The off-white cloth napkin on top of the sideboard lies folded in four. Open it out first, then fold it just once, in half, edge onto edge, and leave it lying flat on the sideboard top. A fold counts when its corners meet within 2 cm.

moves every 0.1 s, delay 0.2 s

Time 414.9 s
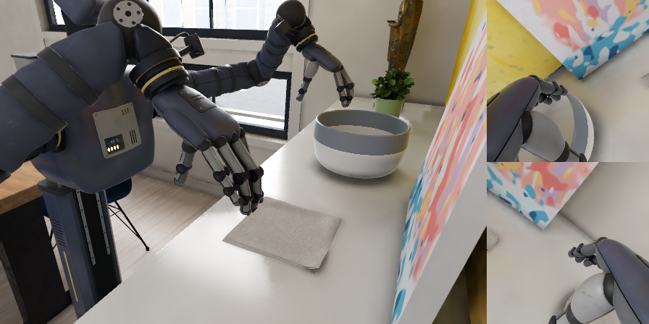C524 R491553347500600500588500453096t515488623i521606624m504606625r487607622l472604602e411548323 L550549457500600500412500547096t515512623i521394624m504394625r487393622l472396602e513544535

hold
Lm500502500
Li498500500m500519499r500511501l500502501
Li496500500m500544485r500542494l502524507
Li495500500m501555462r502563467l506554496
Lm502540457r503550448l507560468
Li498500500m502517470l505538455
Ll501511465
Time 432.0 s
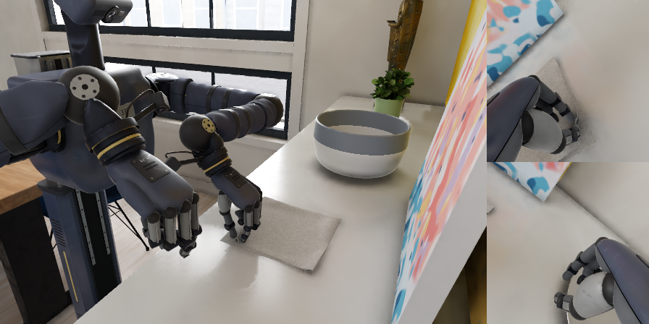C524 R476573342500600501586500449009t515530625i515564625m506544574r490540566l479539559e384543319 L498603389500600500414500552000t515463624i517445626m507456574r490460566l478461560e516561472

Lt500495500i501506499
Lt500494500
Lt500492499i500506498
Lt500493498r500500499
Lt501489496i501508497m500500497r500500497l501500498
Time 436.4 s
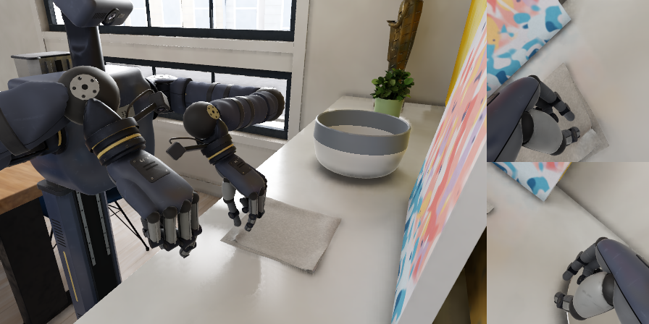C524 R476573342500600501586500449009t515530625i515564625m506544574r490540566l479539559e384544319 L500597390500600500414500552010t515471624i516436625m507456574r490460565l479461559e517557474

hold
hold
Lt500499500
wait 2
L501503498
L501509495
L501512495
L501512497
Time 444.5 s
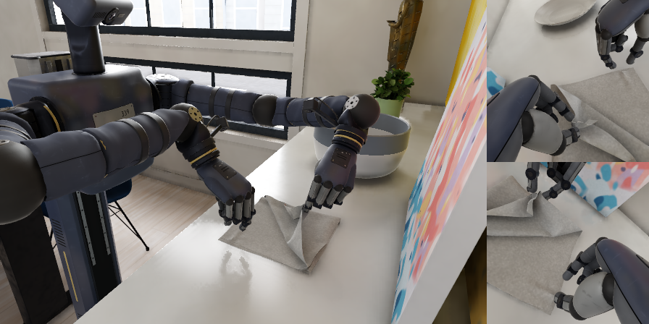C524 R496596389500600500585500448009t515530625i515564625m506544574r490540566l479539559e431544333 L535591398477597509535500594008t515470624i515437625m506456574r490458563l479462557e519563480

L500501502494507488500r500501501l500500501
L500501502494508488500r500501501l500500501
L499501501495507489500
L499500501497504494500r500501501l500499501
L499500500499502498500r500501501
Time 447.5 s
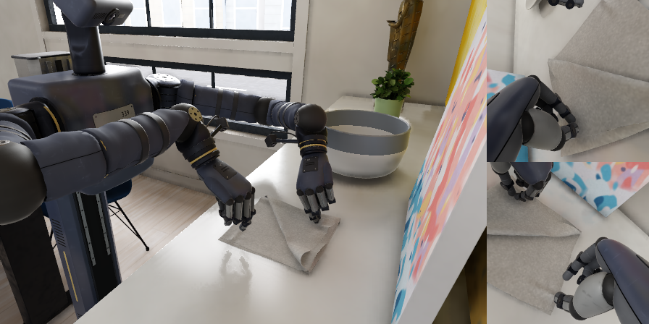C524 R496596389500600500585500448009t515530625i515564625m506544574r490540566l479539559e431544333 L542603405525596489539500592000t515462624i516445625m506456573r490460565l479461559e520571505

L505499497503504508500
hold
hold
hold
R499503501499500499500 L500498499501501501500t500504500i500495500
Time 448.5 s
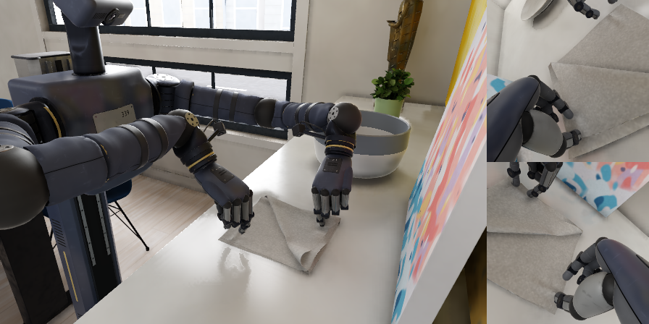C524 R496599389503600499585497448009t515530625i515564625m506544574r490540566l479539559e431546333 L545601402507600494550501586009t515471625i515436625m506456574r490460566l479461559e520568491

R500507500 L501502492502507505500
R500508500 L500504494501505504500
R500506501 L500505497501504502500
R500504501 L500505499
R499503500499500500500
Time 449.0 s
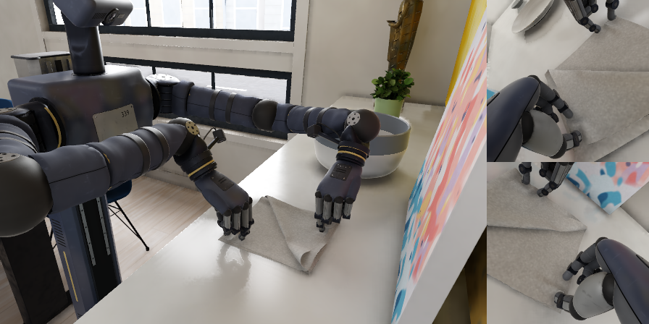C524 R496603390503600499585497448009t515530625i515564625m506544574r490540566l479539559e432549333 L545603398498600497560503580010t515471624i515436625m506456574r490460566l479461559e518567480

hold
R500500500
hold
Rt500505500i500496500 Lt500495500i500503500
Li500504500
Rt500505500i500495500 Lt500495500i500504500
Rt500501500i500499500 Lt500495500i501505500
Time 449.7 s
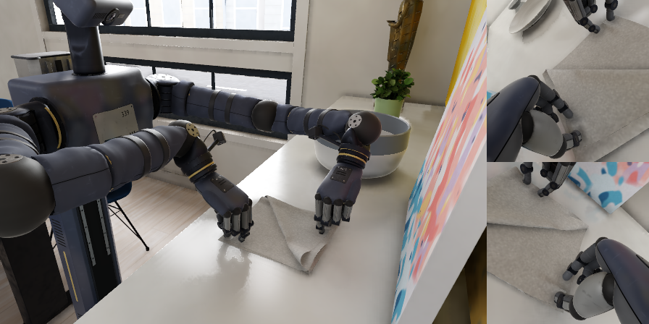C524 R495604390503600498585496448004t515533625i515561625m506544574r490540566l479539559e432549333 L545603398499600497561503580005t515468625i515438625m506456574r490460566l479461559e518567479

Rt500505498i501495498m500500498r500500498l500500499 Lt500496499i500503499r500500499
Rt500502500i500498500m500500501r499500500l500500501 Lt501494498i501506498m500500497r500500497l500500498
Rt500503499i500497499m500500499r500500499l500500499 Lt501494498
Rt500503499i500497499m500500497r500501498l500500498 Lt500496499m500500497r500500497l501500497
Rt500499501i500500501m500500501r500500501l500500501 Lm500500497r500500497
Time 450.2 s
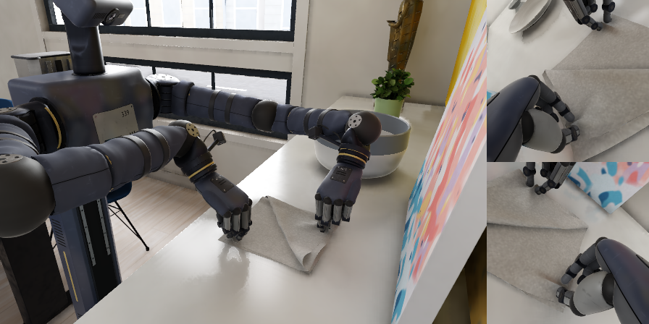C524 R496604390503600498585496448000t515537624i516557625m506544574r490540566l479539559e432549333 L545604398498600497561503580000t516461623i516445624m506456573r490460564l479461558e518567479

Rt500501500i500499500m500500501r500500501l500500501 Lm500500497l501499498
Rt500503499i500498499m500500498r500500498l500500499 Lm500500497r500499498l500499498
Rt500499500i500501500m500500501r500500501l500500501 Lm500500497
Rr500500501l500500501 Lr499499498l500499498
Rm500500502
L500499500r499499499
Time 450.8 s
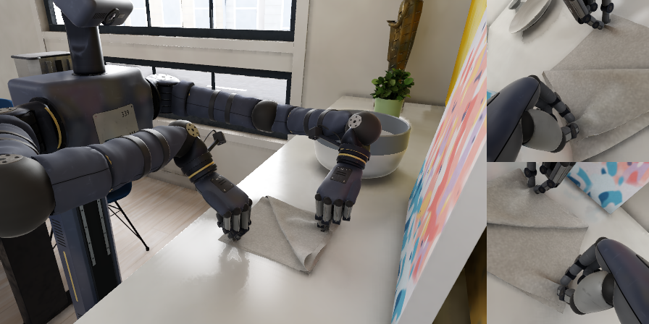C524 R496604390503600498585496448000t515539623i516555625m506543573r490540565l478539559e432549333 L545604398498600497561503580000t516460623i516445624m506456567r491459560l479460554e518567479

L500498500
hold
hold
hold
hold
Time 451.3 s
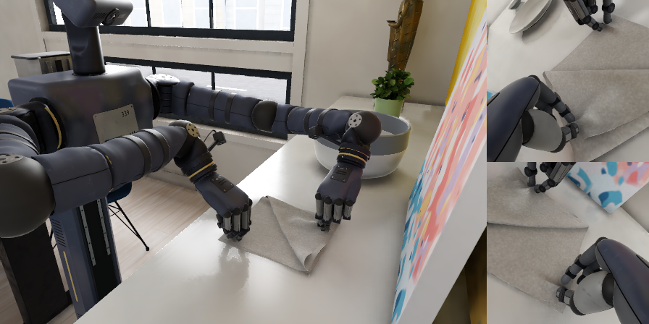C524 R496604390503600498585496448000t515537624i516556625m506544574r490540566l478539560e432549333 L545603398498600497561503580000t516460623i516445624m506456567r490459559l479459553e518567479

R500496500 L499496500
R500492500501500501500 L499492500501500500500
R500485500502500502500 L500486500502500499500e501487497
R500482500502500503500 L500483499502500498500
R500487500 L500487500
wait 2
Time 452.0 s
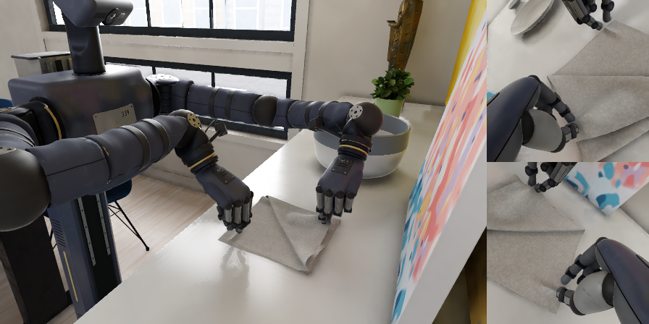C524 R495597390500600500585500448000t515537624i516556625m506544574r490540566l478539560e432546333 L544597398500600500561500580000t516460623i516445624m506456567r490459559l479459553e518562478

hold
hold
L499500500
hold
L500500500
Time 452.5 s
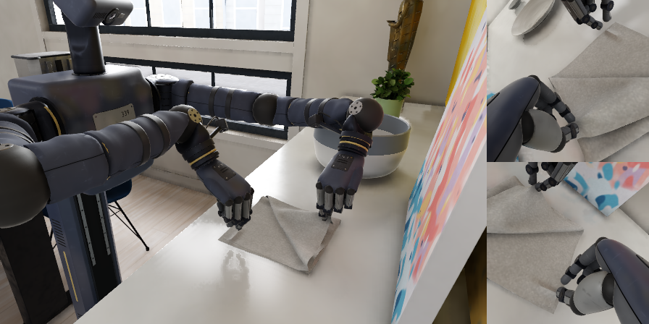C524 R496597390500600500585500448000t515537624i516556625m506544574r490540566l478539560e432545333 L544597398500600500561500580000t516460623i516445624m506456567r490459559l479459553e518562479

hold
hold
hold
hold
hold
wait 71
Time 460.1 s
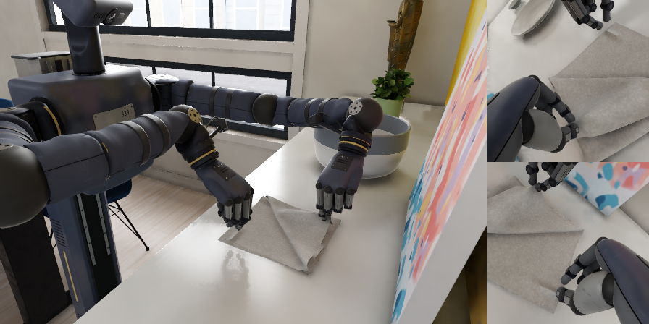C524 R496597390500600500585500448000t515537624i516556625m506544574r490540566l478539560e432546333 L545597398500600500561500580000t515460623i516445624m506456567r490459559l479459553e518562479

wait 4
Rt500492500i499508500
Rt500491500i499509500
hold
hold
R499502500500500499500
R499508500499500498500e500501500
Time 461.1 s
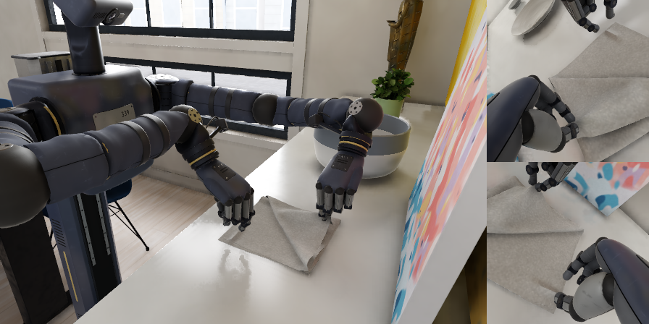C524 R496597390500600500585500448010t515529624i515565625m506544574r490540566l478539560e432546333 L545597398500600500561500580000t515460623i516445624m506456567r490459559l479459553e518562479

R499512500498500497500
R500512500
R500511500
R500509500
R499506500
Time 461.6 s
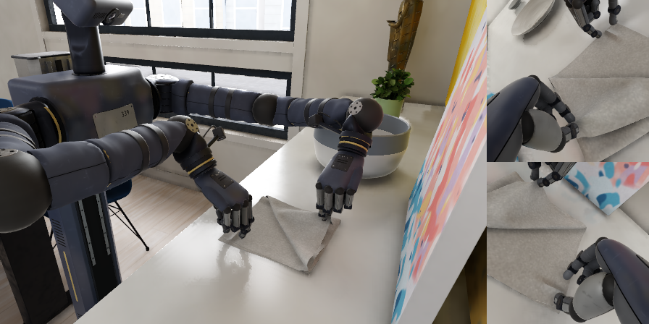C524 R495602390503600498585497448011t515528624i515565625m506544574r490540566l478539560e432548333 L545597398500600500561500580000t515460623i516445624m506456567r490459559l479459553e518562479

hold
R500501500
hold
Rt500499501
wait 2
Rt500505500i500496500
hold
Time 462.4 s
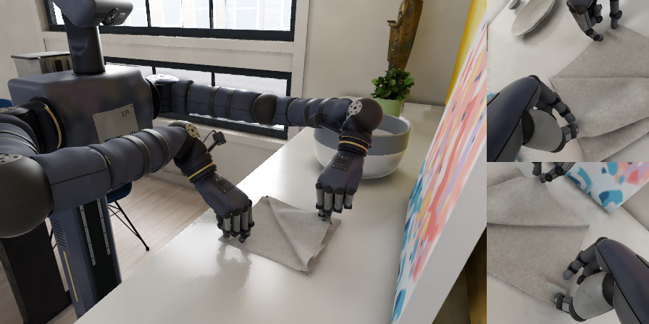C524 R495604390503600499585497448010t515529624i515565625m506544574r490540566l478539560e432549333 L544597398500600500561500580000t515460623i516445624m506456567r490459559l479459553e518562479

Rt500505500
Rt500505500i500496500
Ri500496500
Ri500496500
Rt500504499i500497499m500500499r500500499l501500499
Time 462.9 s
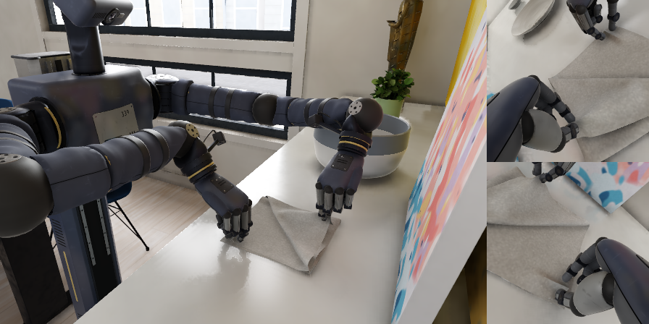C524 R495604390503600499585497448001t515536625i516559625m506544574r490540566l478539560e432549333 L544597398500600500561500580000t515460623i516445624m506456567r490459559l479459553e518562479

Rt501506498i501495498m500500497r500500497l501500497
hold
R501501500m500500497r500500497l500500497
Ri500498500m500500497r500500497l500500498
R501500499m500500497l500500498
Rm500500497r500501498l500501498
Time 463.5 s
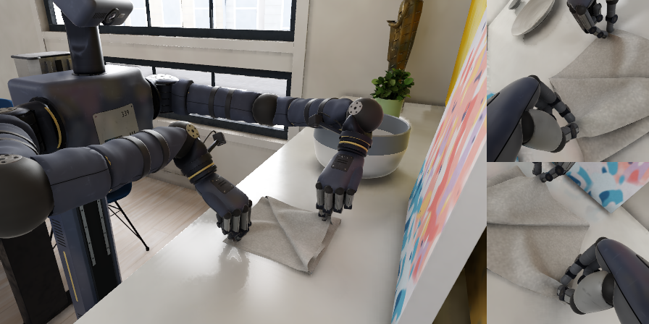C524 R496604390503600498585497448000t515540623i516555624m506544570r490540562l479539556e432549333 L544597398500600500561500580000t515460623i516445624m506456567r490459559l479459553e518562479

Rm500500497
R501501500t500503499r500501499
Rr500501499
R500500500
hold
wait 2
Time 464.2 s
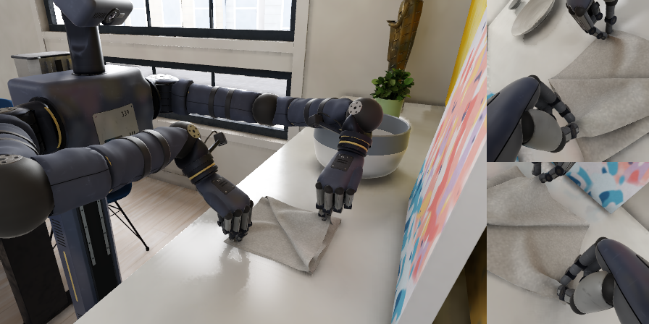C524 R496604389503600498585497448000t515540623i516555625m507544566r490542559l478540554e432549333 L545597398500600500561500580000t515460623i516445624m506456567r490459559l479459553e518562479

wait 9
R500498500
R500494500
R500487500501500502500
R500481500502500503500
R500484500
R500493500
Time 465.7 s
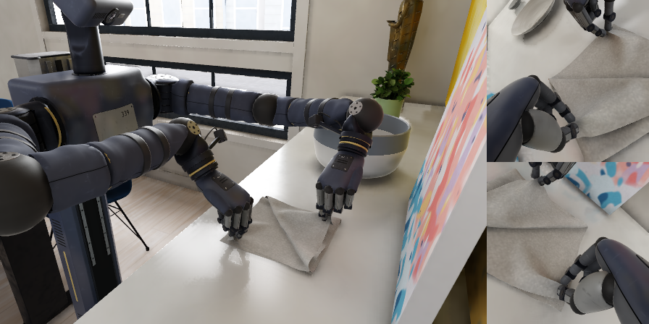C524 R496599389501600500585499448000t515540623i516555625m507544566r490542559l478540554e431546333 L545597398500600500561500580000t515460623i516445624m506456567r490459559l479459553e518562479

hold
hold
hold
hold
R500498499500498501500 L500498501
R502491495499492500500t501505499i501496499m500500499r499500499l500501499e491492496 L501491504499499500500t500496499i500504499m500500499r500499499
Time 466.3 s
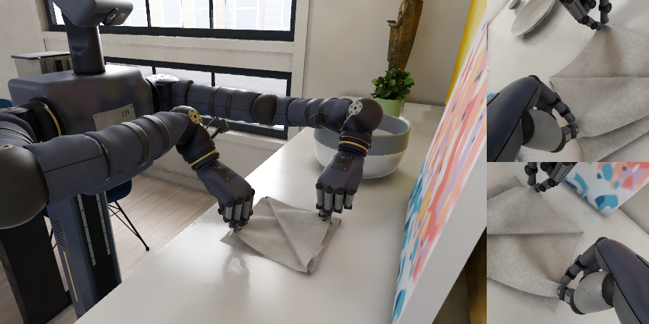C524 R496597389500600500585500448000t515540623i516555625m507544566r490542559l478540554e431546333 L545597398500600500561500580000t515460623i516445624m506456567r490459559l479459553e518562479

R503483490498486499500t501506498i501495498m500501498r499501498l500501498 L502484507m500500498r500499498l500500499
R502479489498483499500 L502480509498498499500i501504499m500500497
R502479488498483500500t500506498m500501498r500501498 L501479509498498499500t501495498i501505498m500499498r500499498l500499498
R503480489497483500500l500500499 L501479510498498499500m500499498
R503479489497482499500 L501479510497498499500
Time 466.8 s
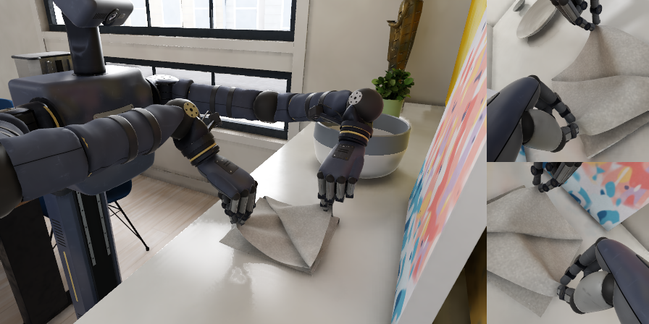C524 R497589384501600497595498470000t516540623i517555624m507545564r490543557l478541552e423542329 L545588402501600497558502581000t516460623i517446624m506455564r490458557l478459552e519559483

R502478489498482498500m500500499 L500479510497499499500
R501477490498483498500 L499478511498499499500
R500477490498483499500 L498477511498498499500e503491515
R500477489497483499500 L498477511497498499500
R499476490497483498500 L498476512497498499500
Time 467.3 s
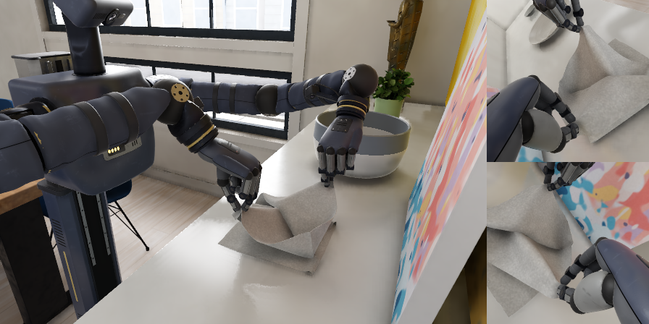C524 R499578379504600494600496500000t516541623i517555624m507545563r490543557l478541551e414540325 L545578407503600493556504583000t516460623i517446624m506455563r490457556l478458551e521556491

R499474491498483498500 L497475513497498499500
R497472490498482498500 L495472514497498499500
R496470490497482497500e489495498 L494470515497498498500
R495467491496483496500e491492499 L492466516496498497500e498487519
R492463492496484496500 L490463518496498497500e498486521
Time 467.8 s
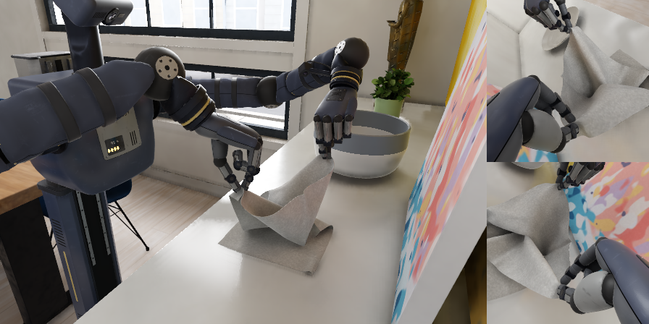C524 R498564373511599491594493533000t515541623i517555624m507545563r490543557l478541551e407538323 L544563413506599487553508584000t516460623i517446624m506455563r490457556l478458551e521552500

R489461494497484496500 L486461521495498497500e498486522
R487460495497485495500 L482461523495498497500
R484462496497487494500 L479461523495498497500
R482463498497488495500 L477463524495499497500
R481464499497489495500 L475464524496499497500
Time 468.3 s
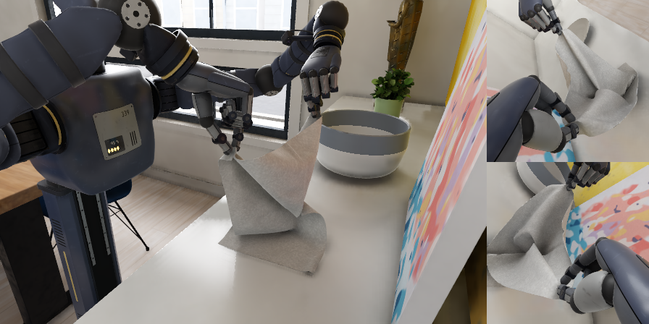C524 R493543370523597490579488560000t515541623i517555624m507545563r490543556l478541551e403535323 L536543424514597479550512586000t516460623i517446624m506455563r490457556l478458551e520545512

R480465501497490495500 L474465524496498497500
R479466503498490495500 L473466523495498497500e493487520
R479467505498491495500e493489502 L471467522495498497500e492486519
R478468507498492495500e493488503 L469467521496498496500e492486516
R476468510498492495500e494490503 L468468520496499496500e493486513
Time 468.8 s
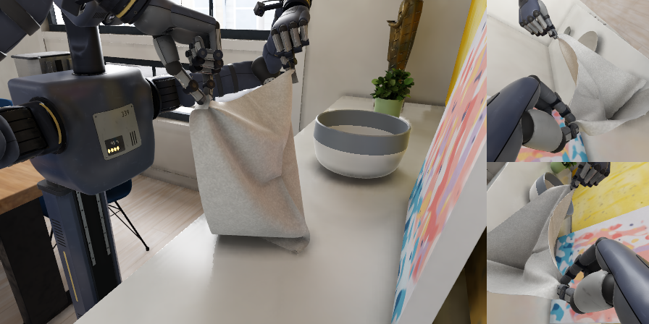C524 R483523370535593491564483575000t515541623i517555624m507545563r490543556l478541551e400530324 L523523436521593471548516586000t516460623i517446624m506455563r490457556l478458551e516538523

R473469513498493494500e492491502 L466470520496499497500
R470472516499493494500e491491502 L465472519496498497500
R467476517499494496500e490491502 L467475518496498496500
R467479517499496496500 L470479516497499497500
R473484514499497497500 L476484513498499498500
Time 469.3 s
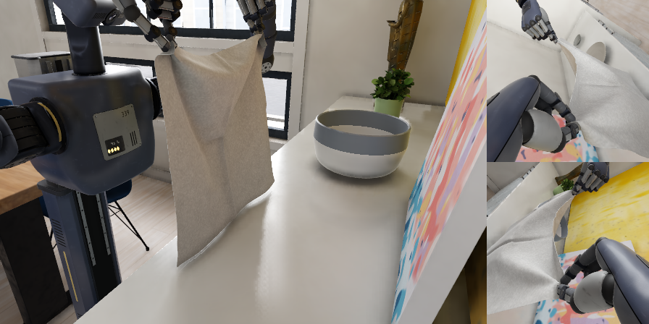C524 R469507377546589494550480584000t515541623i517555624m507545563r490543556l478541551e395525325 L505507447529589464547520586000t515460623i517446624m506455563r490457556l478458551e512530530

R480489510499498498500 L482489510499500498500
R490494506500499499500 L491494505499500499500
hold
L501500500
hold
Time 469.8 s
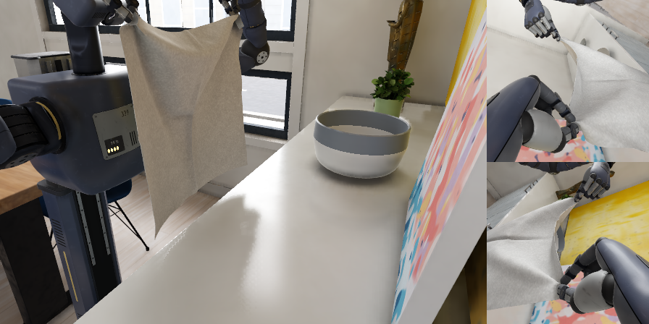C524 R457500383550586494546479586000t515541623i517555624m507545563r490543556l478541551e392523326 L495500452533586461546521586000t515460623i517446624m506455563r490457556l478458551e510527531

hold
R499500500
hold
hold
hold
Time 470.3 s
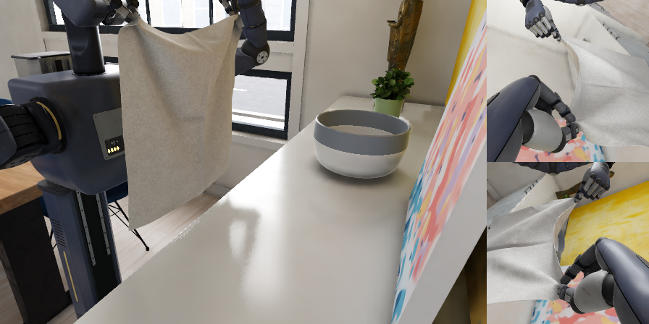C524 R458500383550586494546479586000t515541623i517555624m507545563r490543556l478541551e392523326 L495500452533586462546521586000t515460623i517446624m506455563r490457556l478458551e510527531

hold
hold
hold
hold
hold
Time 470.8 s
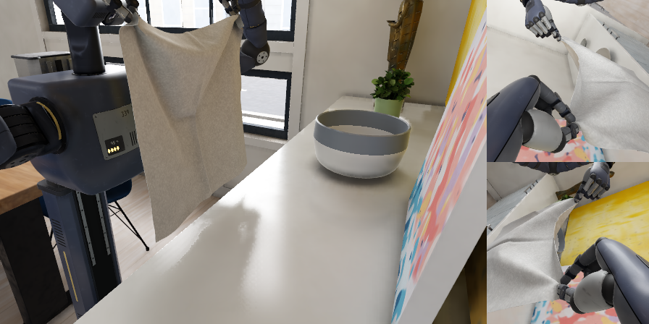C524 R458500383550586494546479586000t515541623i517555624m507545563r490543556l478541551e392523326 L495500452533586462546521586000t515460623i517446624m506455563r490457556l478458551e510527531

hold
hold
hold
hold
hold
